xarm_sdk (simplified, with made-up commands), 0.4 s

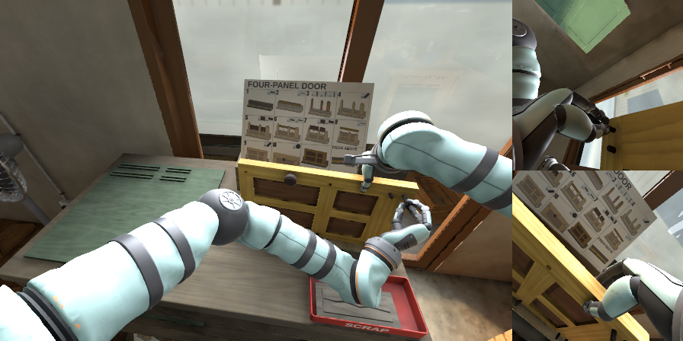R 558 -124 1095, -1 0 -100, 100 -1 -1, 16, tips 12 23 104, 19 51 105, 5 52 105. L 511 -212 1086, 100 -6 6, 9 84 -54, 0, tips 13 -33 104, 20 -43 105, 5 -47 105. Base. Head 14 36. Camera 108 20 1460, 75 20 -63, 25 -97 -2
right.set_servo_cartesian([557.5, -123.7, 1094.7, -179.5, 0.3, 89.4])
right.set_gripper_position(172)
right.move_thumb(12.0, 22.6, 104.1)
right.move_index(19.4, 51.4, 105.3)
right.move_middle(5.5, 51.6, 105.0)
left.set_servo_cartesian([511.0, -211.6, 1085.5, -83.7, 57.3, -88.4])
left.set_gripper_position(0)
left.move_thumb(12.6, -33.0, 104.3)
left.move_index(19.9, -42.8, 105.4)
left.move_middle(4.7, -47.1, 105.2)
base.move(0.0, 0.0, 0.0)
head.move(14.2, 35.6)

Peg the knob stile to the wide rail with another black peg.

right.set_servo_cartesian([557.6, -123.5, 1093.8, -179.5, 0.3, 89.5])
right.set_gripper_position(15)
right.move_thumb(14.3, 45.6, 96.1)
right.move_index(18.0, 40.4, 101.3)
right.move_middle(4.4, 41.5, 100.9)
left.set_servo_cartesian([512.6, -211.1, 1082.9, -83.7, 57.3, -88.5])
left.move_thumb(11.9, -35.7, 103.4)
left.move_index(19.6, -42.1, 105.5)
left.move_middle(4.8, -44.8, 104.3)
base.move(-0.1, -0.2, 0.0)
